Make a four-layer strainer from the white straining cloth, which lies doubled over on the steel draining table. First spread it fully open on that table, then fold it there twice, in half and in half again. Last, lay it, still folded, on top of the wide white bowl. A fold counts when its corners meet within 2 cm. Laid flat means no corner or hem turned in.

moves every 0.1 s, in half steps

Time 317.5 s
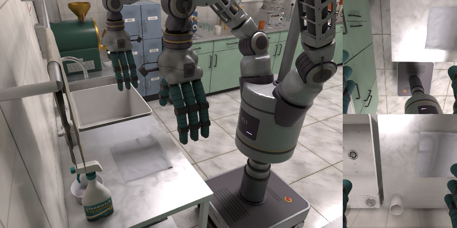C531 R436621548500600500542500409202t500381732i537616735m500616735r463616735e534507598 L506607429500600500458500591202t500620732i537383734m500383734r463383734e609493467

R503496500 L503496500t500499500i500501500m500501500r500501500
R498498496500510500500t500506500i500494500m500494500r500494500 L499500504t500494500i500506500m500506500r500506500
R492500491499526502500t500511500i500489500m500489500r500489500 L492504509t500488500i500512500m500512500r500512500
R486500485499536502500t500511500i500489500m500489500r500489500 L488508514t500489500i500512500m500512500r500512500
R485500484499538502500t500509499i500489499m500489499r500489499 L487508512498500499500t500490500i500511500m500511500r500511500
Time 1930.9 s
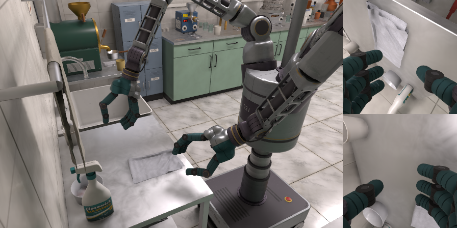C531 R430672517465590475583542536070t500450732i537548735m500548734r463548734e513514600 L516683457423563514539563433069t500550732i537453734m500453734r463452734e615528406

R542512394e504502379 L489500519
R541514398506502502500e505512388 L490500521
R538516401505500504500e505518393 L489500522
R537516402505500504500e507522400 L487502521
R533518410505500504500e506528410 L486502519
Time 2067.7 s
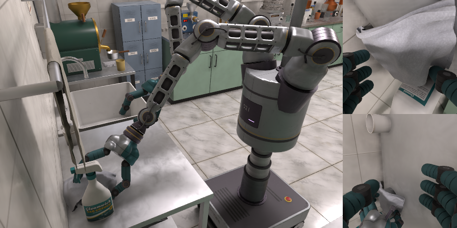C531 R450665519430564468558577528088t500441732i537556735m500557735r463557735e513516609 L424691429441561448578560481122t500577731i537426735m500426735r463427734e541565529

L513500503
L513500503
L513500503
L513500503
L513500503
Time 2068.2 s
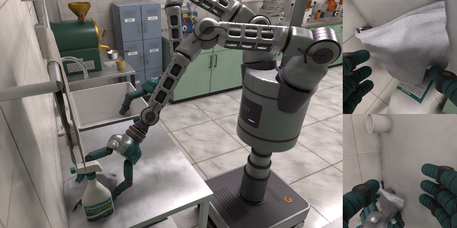C531 R450665519430564468558577528088t500441732i537556735m500557735r463557735e513516609 L426691430441561448578560481122t500577732i537426735m500426735r463427734e542564530

L511500502t500504500
L509500502
L509500502
Lt500503501
hold
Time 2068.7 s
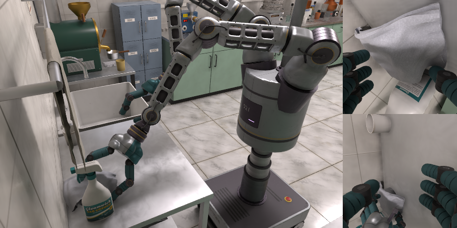C531 R450665519430564468558577528088t500441732i537556735m500557735r463557735e513516609 L427691430441561448578559481122t500577732i537426735m500426735r463427734e542563531

hold
L504498498
L504494498
L507488495
L508486494
L511484491t500499499
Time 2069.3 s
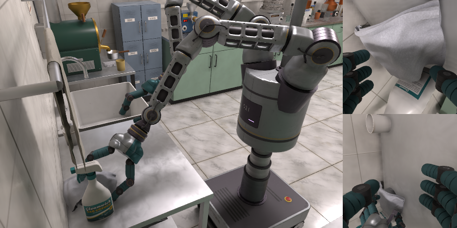C531 R450665519430564468558577528088t500441732i537556735m500557735r463557735e513516609 L428690430441561448578560481125t500579733i537426735m500426735r463427734e542561530

L514486491t500498499
L512490492t500497499
hold
Lt500499500
hold
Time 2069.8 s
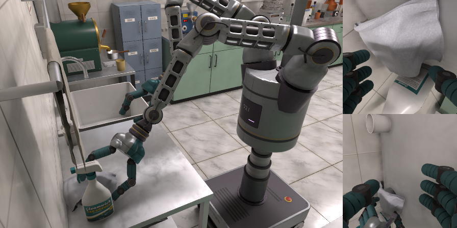C531 R450665519430564468558577528088t500441732i537556735m500557735r463557735e513516609 L430689428441562448578560482122t500577732i537426735m500426735r463427734e542559529

hold
hold
hold
L503494497
hold
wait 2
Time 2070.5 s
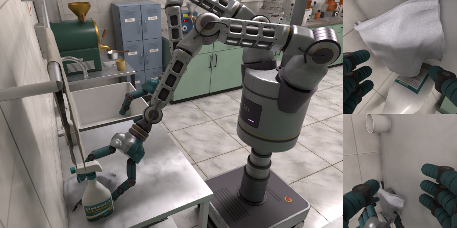C531 R450665519430564468558577528088t500441732i537556735m500557735r463557735e513516609 L430688428441562448578560482122t500577732i537426735m500426735r463427734e542558529

L510496495503506500500t500498500i500501500m500501500r500501500
L515494495506512502500t500495500i500502500m500502500r500503500
L521494491509514502500t500499500i500501500m500501500r500501500
R504496498 L521494494510516501500t500496500i500502500m500502500r500503500
L518494494510518501500t500501500i500501500m500501500r500500501
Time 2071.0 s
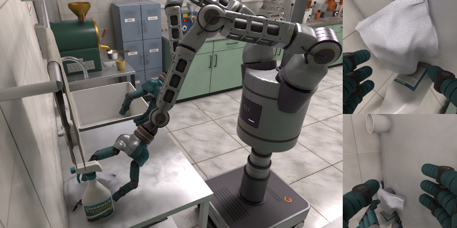C531 R451665519430564468558577528088t500441732i537556735m500557735r463557735e513516609 L433688427435563457575561476117t500573732i537428735m500428735r463429734e542548516

L518494494511520499500t500497500i500503500m500503500r500503500
L519496493514520499500t500492500i500508500m500508500r500508500
L519496490516520500500t500488500i500512500m500512500r500512500
L519498490516522500500t500489500i500512500m500512500r500511500
L521500491517522499500t500497500i500501500m500501500r500501500
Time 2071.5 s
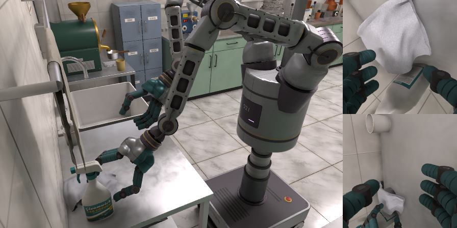C531 R451665519430564468558577528088t500441732i537556735m500557735r463557735e513516609 L437688426429566474571564469095t500563732i537440735m500440735r463440735e547537488

L521500491518524500500t500499500i500501500m500501500r500501500
L519500490518526500500t500499500i500501500m500501500r500501500
L520500489518526500500t500496500i500504500m500504500r500503500
L518500489518526500500t500499500i500501500m500501500r500501500
L514498491516518500500t500497500i500501500m500501500r500502500
